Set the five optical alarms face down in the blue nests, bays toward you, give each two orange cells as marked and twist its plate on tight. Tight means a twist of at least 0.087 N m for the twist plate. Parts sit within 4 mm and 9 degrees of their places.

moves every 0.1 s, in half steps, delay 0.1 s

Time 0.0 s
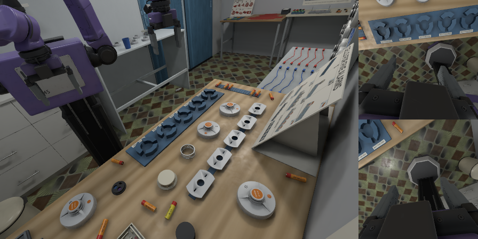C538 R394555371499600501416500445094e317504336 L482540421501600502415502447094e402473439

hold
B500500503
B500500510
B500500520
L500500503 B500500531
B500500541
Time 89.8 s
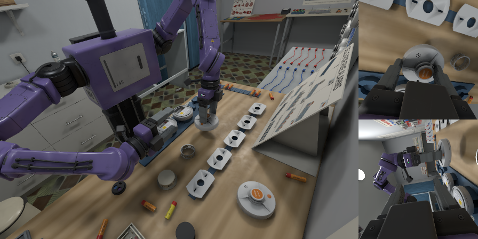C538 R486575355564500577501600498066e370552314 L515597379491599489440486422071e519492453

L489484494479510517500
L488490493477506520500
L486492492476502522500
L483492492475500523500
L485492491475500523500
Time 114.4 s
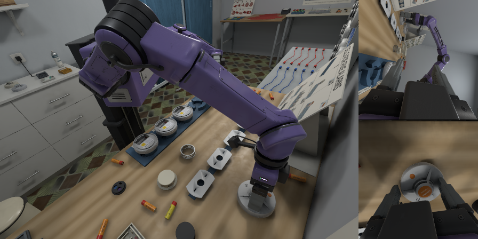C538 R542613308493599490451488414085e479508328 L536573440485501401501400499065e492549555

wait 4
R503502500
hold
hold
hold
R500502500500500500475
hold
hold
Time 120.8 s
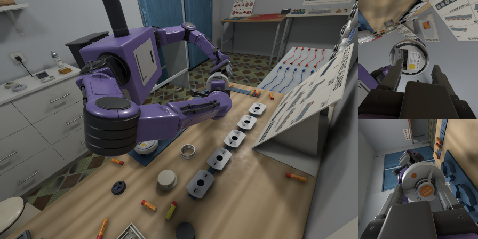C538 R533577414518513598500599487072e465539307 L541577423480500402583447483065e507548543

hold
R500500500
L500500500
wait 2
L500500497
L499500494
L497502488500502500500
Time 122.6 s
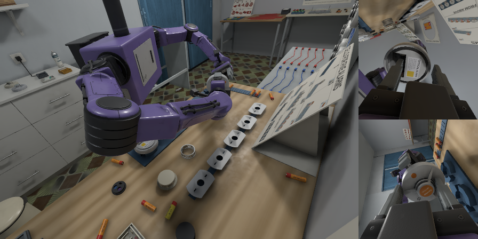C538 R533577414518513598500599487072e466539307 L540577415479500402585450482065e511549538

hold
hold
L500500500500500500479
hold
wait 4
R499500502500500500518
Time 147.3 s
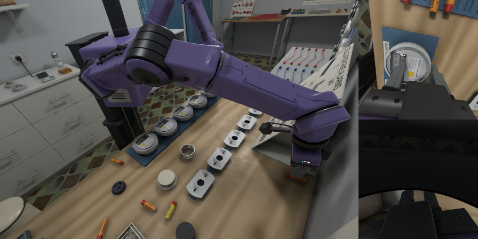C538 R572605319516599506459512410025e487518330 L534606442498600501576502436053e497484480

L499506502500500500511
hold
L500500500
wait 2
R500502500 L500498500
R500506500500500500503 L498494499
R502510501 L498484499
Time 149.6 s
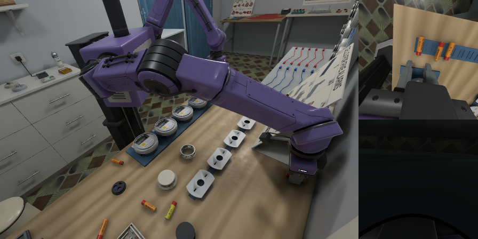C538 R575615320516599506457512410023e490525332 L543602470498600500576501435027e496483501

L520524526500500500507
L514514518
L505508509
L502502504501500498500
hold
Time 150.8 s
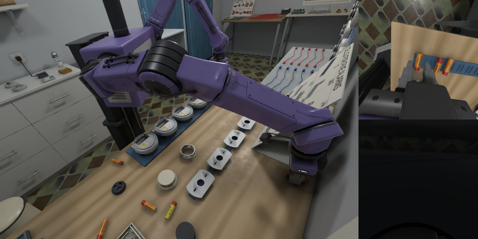C538 R575615320516599506457512410023e490526332 L548606476499600500576501436024e500487503

L502516501
R500498500500500500493 L502522501500500500497
R501498498500500500493 L502526501
L500526500
R500500500 L500524500
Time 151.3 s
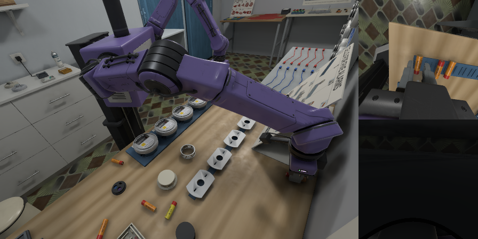C538 R575615320516599506457512410013e490526332 L548611476499600500576501436022e503489502

L498520499
L500516500
L500512500
hold
hold
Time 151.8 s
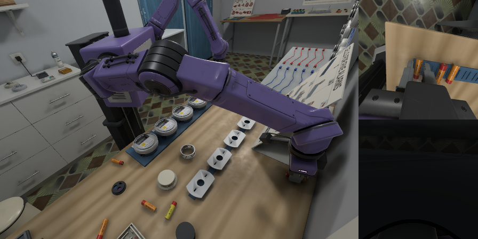C538 R575615320516599506457512410013e490526332 L548614476499600500576501436022e505490501

hold
L499502502500500500485
hold
hold
hold
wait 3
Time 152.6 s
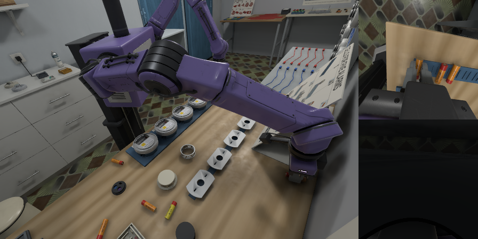C538 R575615320516599506457512410013e490526332 L548614476499600500577501436013e505490501

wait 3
R498498499 L501500498
R498494499 L501496498
R498486499 L501488498
R496480499 L500478497
R492472501 L495468494
R484468501 L490460487e475480509
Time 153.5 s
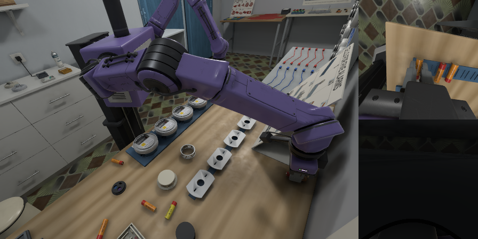C538 R575614320516599506457512410013e490524332 L548612476499600500576501436013e504489501

R474464505 L483454479
R461462511 L478450473
R449460521 L468452463
R441460528500498500500e449436484 L461458455
R436462534499492502500e445438483 L453468443
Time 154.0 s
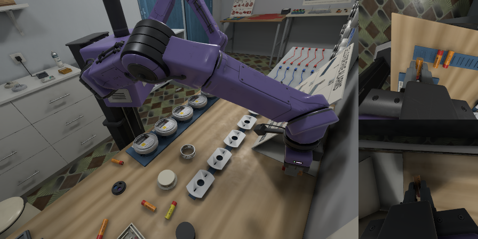C538 R569607321516599505457512410013e484515330 L545603471499600500577501436013e497484501

R433466534499484502500e445446483 L450480437
R431476538499472502500 L448490430
R428484541497464500500 L449500428
R427492545497458500500 L451504432
R428494548494456501500 L458506440
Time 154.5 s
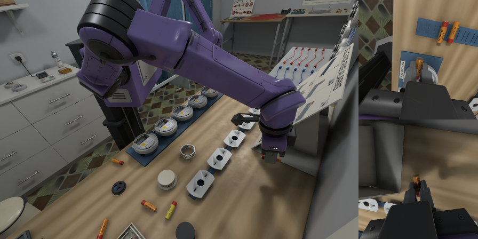C538 R555600328516599506469511406013e473503326 L535599458499600501576501436013e492480493

R425496551496454502500 L467504454
R427496555494452501500 L474506468
R427498555496452502500e454482485 L482506481e502502491
R429498554496452499500e454486485 L489506489
R427498552497452500500e454488485
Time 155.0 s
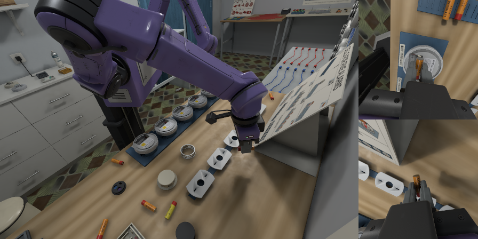C538 R540599339514599507501507400013e463497324 L528600449499600500576501436013e490479486

R425496551496452499500e453488486
R424496550496454502500
R424496550494454501500
R429496546496458502500
R438498541497462500500
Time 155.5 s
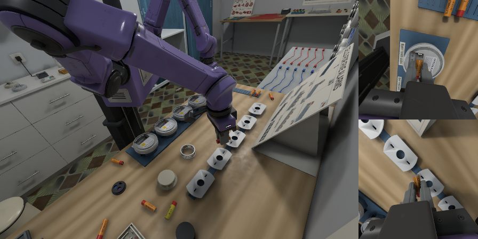C538 R522599350511599509537504407013e451494321 L527601448499600500576501436013e491479486

R454498530497470500500
R467498520498480499500
R481498511500488500500
hold
hold
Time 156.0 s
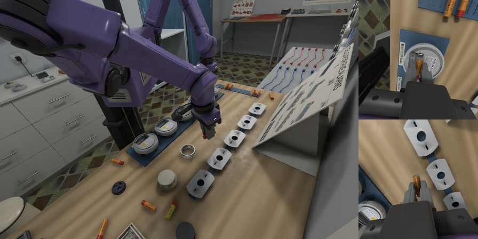C538 R514598355510599509552502415013e447493320 L527601448499600500576501436013e491479486

hold
hold
L500502500
L500504500
L500506500500498500500
L500508500
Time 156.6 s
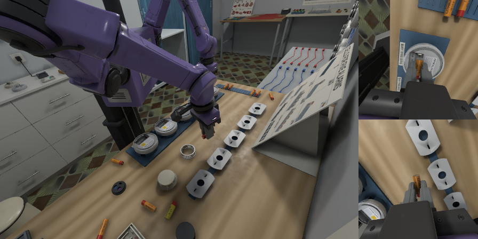C538 R514598355510599509553503415013e447494320 L527601448499600500576501436013e491479486

L498510499
L498512499
L498510499
L499508502
hold
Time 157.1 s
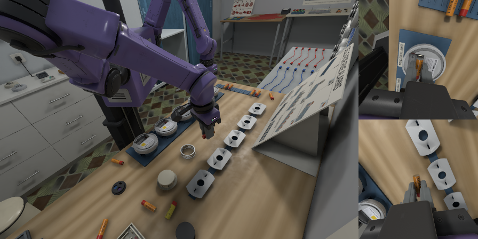C538 R514598355510599509553503415013e447494320 L527603448499600500577501436013e492480484

hold
hold
hold
L500500500500500500514
L500500500500500500506
hold
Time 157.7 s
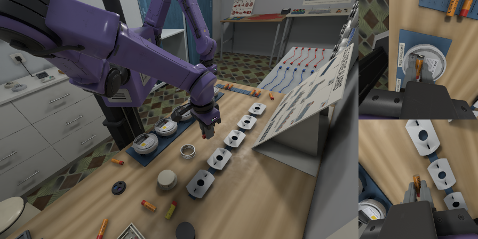C538 R514598355510599509553503415013e447494320 L527603448499600500577501436026e492480484

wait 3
L500498500
L500494500500500500496
L497490500
L497488500500500500492
L494490501
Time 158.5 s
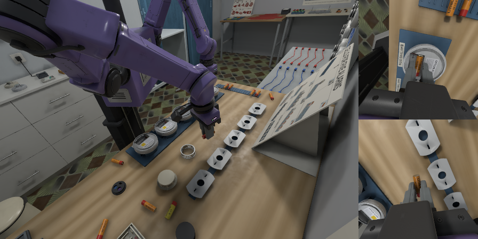C538 R514598355510599509553503415013e447494320 L527603448499600500577501436005e491480485

L494494501500500500495
L494500501
hold
L497508500
L497510500
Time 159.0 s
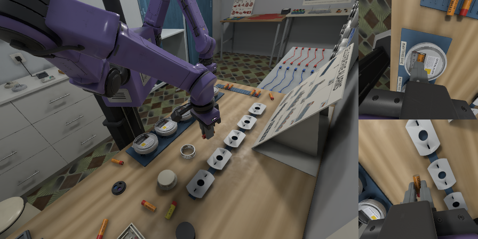C538 R514598355510599509553503415013e447494320 L526602448499600500577501436000e490479485

L499514502
L499512502
L500512500
L500508500
hold
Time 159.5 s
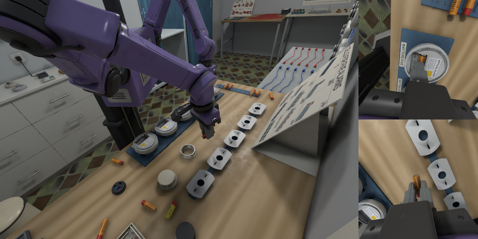C538 R514598355510599509553503415013e447493320 L526604448499600500577501436000e492480484

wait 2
L500504500
L502500501
L502494501
L505486504502500501514
L514480511500500500506
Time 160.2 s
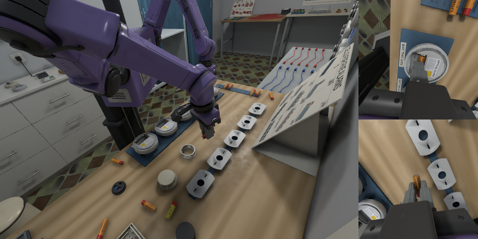C538 R514598355510599509553503415013e447494320 L526603448499600500577501436007e491480484

L527478518
L546484528500500500504
L566492536500500500512
L578500543e538522536
L584504545500500500503e542528537
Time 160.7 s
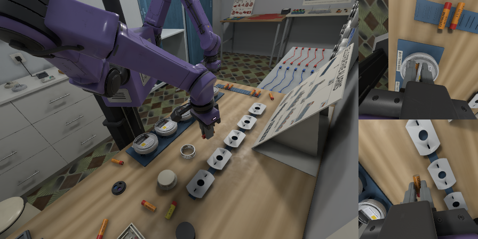C538 R514598355510599509553503415013e447494320 L534600453499600500577501436014e492480489

L581510545
L575518543
L566526538
L559532535
L548534529
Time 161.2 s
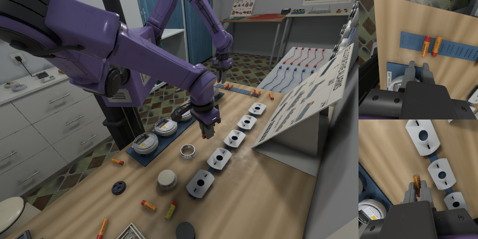C538 R514598355510599509553503415013e447494320 L551604462498600500577501436017e503488496

L536532525
L525524520
L517516513
hold
L505504504
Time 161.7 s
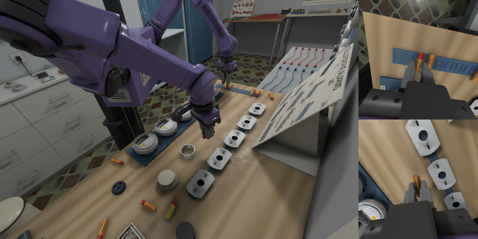C538 R514598355510599509553503415013e447494320 L557609466498600500577501436017e507492497

hold
hold
L500500500
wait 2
L500504500
L500508500
L500514500
L501516498
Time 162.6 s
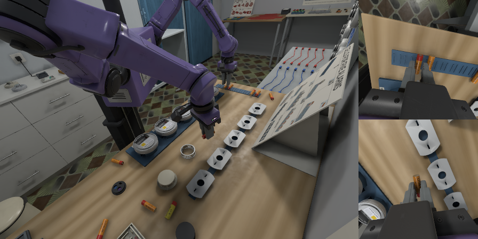C538 R514598355510599509553503415013e447494320 L557610467499600500577501436017e508492497

L501518498
L501518498
L500514500
L500508500
hold
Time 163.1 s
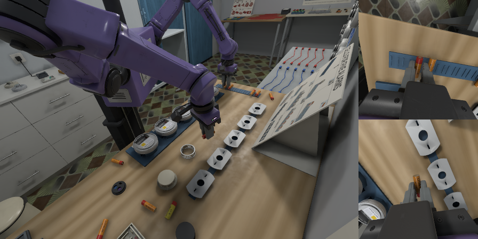C538 R514598355510599509553503415013e447494320 L557613466499600500577501436017e509494495

hold
hold
L498500499500502500490
hold
hold
hold
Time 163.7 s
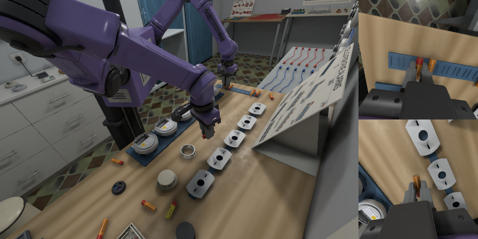C538 R514598355510599509553503415013e447494320 L557614466499600500577501436013e510495495

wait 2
L499496502
L499492502
L499484502
L498476499
L492466497e483482512
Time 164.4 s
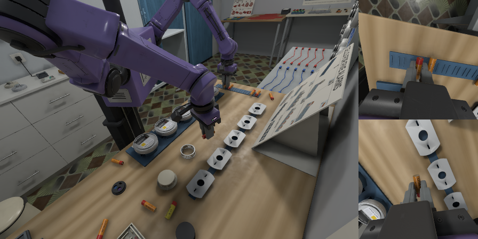C538 R514598355510599509553503415013e447494320 L557612466499600500576501435013e509494496

L486458492
L476452489
L465448483
L453452479
L442460473
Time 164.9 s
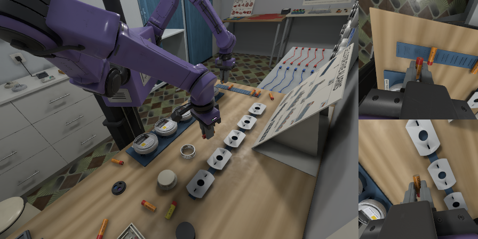C538 R514598355510599509553503415013e447494320 L552602464499600500576501436013e502487497

L429472471
L422482467
L414490461e457472480
L412498460e461478475
L418504462e468482476
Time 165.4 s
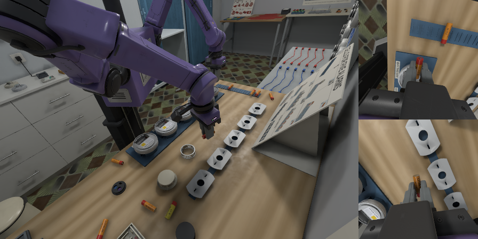C538 R514598355510599509553503415013e447494320 L538598457499600500576501435013e494481494

L429508468e475486473
L447510474e484492478
L461512482
L477510487
L488508493
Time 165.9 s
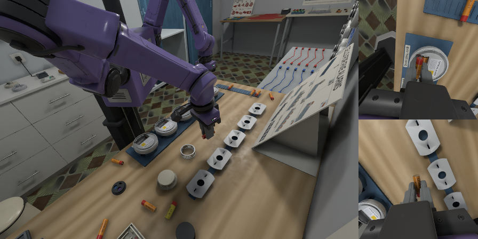C538 R514598355510599509553503415013e447494320 L525600451499600500576501435013e489478489

hold
hold
L498500499
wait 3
L502502501
L503504500
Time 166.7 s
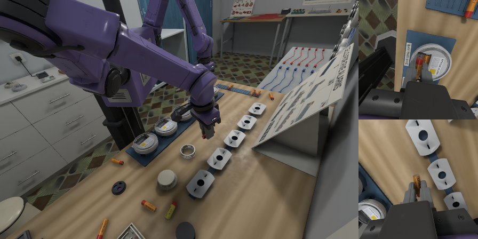C538 R514598355510599509553503415013e447494320 L524601450499600500576501435013e489478487

L503508500500498500500
L503510500
L502510501
L502510501
L502508501
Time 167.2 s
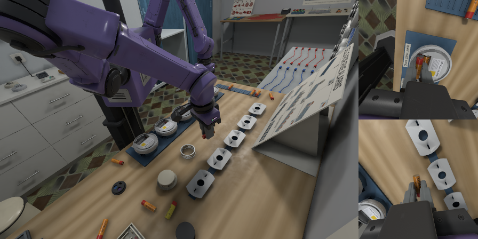C538 R514598355510599509553503415013e447494320 L525603450499600500577501436013e490479486

L502506501
L502504501
hold
hold
hold
L499500502500500500514
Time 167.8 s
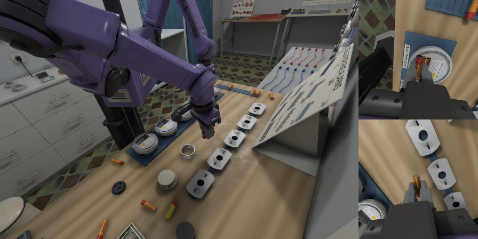C538 R514598355510599509553503415013e447494320 L525603450499600500577501436013e491479486

L499500502500500500506
hold
hold
hold
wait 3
L500498500
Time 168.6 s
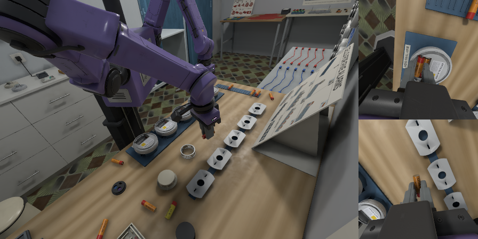C538 R514598355510599509553503415013e447494320 L525603451499600500577501436019e490479486

L500494500500500500497
L500490497
L500488497500502500489
L500490497500504500500
L502494497500506500494
